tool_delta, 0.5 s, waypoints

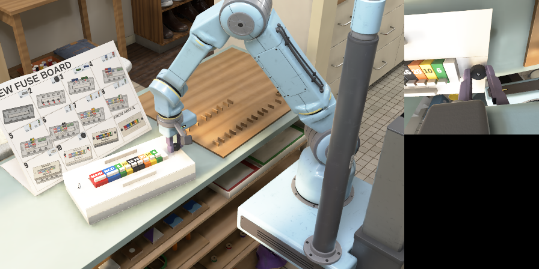R -93 871 1126, 0 100 1, 74 -1 67, 23. Base. Camera 948, -1 59 81, 100 1 0

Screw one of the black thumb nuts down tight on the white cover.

R510506500500501618477 B500500500
